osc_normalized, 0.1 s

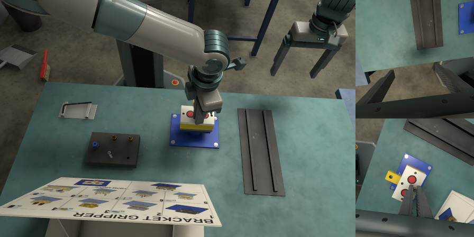R 604 44 118, 0 0 -100, 100 -4 0, 9. L 555 367 164, 0 0 -100, -34 -94 0, 112. Base. Camera 946 -147 756, -48 18 -86, 30 95 3

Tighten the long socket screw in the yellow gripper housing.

[0.000, 0.000, 0.000, 0.001, -0.001, -0.011, 0.63, 0.000, 0.000, 0.000, 0.000, 0.000, 0.000, -0.75, 0.000, 0.000, 0.000]
